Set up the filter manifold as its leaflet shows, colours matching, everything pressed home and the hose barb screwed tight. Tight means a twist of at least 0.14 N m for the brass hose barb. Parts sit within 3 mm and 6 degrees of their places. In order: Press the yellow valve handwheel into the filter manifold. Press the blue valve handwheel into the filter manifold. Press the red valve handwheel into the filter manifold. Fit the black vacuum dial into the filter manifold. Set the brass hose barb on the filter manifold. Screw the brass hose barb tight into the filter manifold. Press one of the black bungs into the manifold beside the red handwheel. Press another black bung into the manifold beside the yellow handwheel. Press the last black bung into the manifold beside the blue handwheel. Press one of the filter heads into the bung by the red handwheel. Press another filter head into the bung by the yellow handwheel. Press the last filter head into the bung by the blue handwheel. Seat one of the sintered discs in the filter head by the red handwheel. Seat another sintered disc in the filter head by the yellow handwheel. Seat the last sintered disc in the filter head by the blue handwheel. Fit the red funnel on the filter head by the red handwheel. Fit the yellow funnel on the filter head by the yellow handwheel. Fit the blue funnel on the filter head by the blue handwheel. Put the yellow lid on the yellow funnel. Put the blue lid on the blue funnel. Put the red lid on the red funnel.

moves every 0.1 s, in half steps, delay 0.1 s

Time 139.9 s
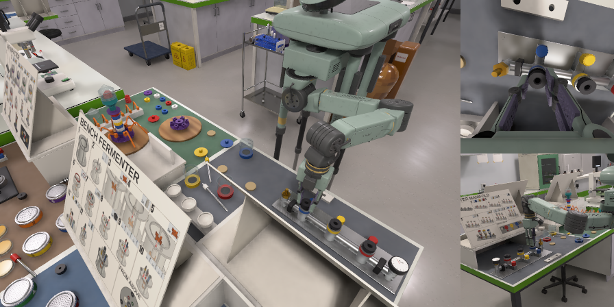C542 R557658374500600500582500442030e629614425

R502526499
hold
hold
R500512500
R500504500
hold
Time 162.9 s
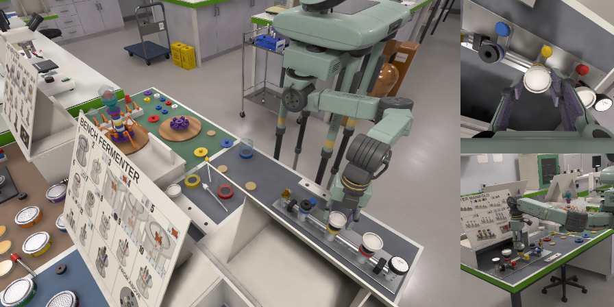C542 R574654356500600500594500465049e629612425

R500500500
hold
hold
R500490500
R498472501
R482462507500500500504
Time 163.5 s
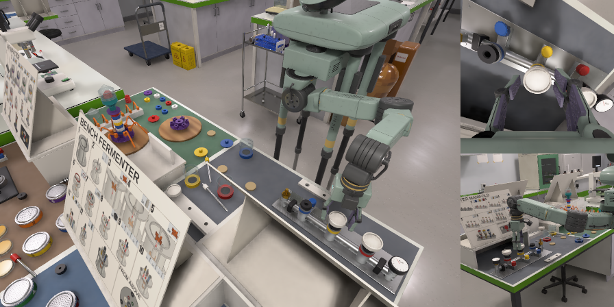C542 R574654356500600500594500465062e629612425

R454462517
R428468525
R409472533502502499500
R398476539502504499500
R395482542500506500500
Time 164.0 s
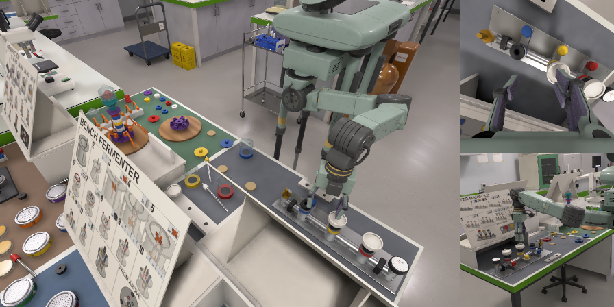C542 R561645361500600500594500465066e623607422

R393484543501506502500
R394482540501506502500
R394484538501508502500
R393484536498510501500
R393488536498510501500
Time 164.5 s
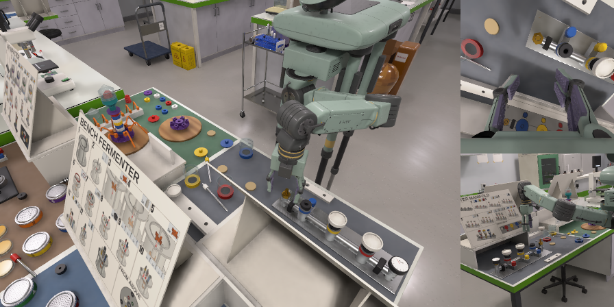C542 R533641371500600500591500460066e609602414

R393494536501510502500e424484477
R394502535501508502500
R392508532500508500500
R393514530500510500500
R393520530500510503500
